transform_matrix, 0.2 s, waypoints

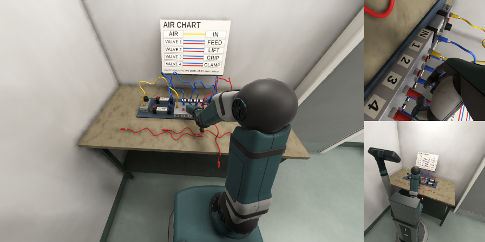R 611 75 934, 78 -44 -44, 48 88 -4, 10, tips 17 29 107, 18 65 108, 6 44 74. Base. Head 0 49. Camera 18 173 1473, 66 0 -75, -1 -100 0
matrix: -0.399 0.478 0.783 0.611 0.180 0.878 -0.445 0.075 -0.899 -0.037 -0.436 0.934; gripper: 0.010; thumb: 0.017 0.029 0.107; index: 0.018 0.065 0.108; middle: 0.006 0.044 0.074
base: 0.000 0.000 0.000
head: -0.007 0.849

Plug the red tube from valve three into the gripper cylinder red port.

matrix: -0.409 0.450 0.794 0.586 0.171 0.892 -0.418 0.089 -0.896 -0.035 -0.442 0.953
head: -0.008 0.849
